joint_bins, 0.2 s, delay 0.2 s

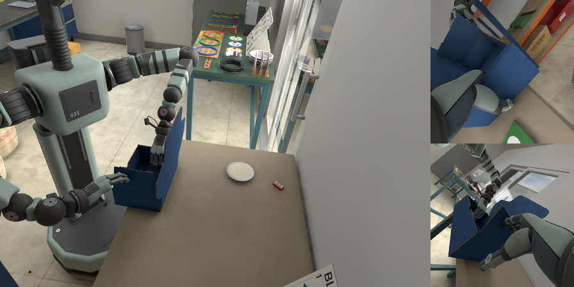R joints 117 53 33 100 -25 -47 -92, 464 -130 929, 2 61 -79, 1 79 61, 81, tips 13 -11 103, 18 92 103, 3 90 105, -11 90 103. L joints 112 57 56 133 33 8 -83, 385 118 833, 1 -2 -100, -48 88 -2, 18, tips 13 -23 105, 17 -54 104, 3 -53 104, -10 -50 102. Torso joints 655. Base. Camera 1037 -448 1628, -44 65 -62, 78 61 9

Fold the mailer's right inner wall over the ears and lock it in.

128 104 130 114 132 114 128 238 128 132 128 128 122 129 128 123 128 128 124 128 128 128 128 128 128 128 128 10 128 128 128 128 128 128 128 128 128 128 128 128 128 128 128 128
